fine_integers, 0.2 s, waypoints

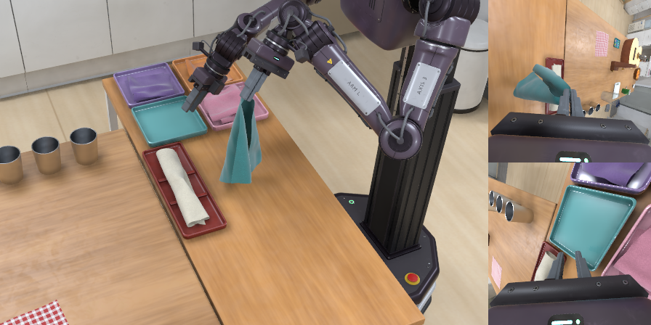R 501 -221 88, 59 -1 -81, -73 -45 -52, 22. L 468 70 321, 61 15 -78, 79 -4 61, 2. Base. Camera 1067 1300 1339, -33 -67 -67, -91 42 3
50070,-22107,8842,-23110,14363,-7582,2151,46753,6996,32102,18812,19014,8095,197,0,0,0

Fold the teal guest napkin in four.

48486,-19114,8954,-19464,15957,-6222,2151,46754,6999,32103,18814,19009,8099,391,-8,0,0
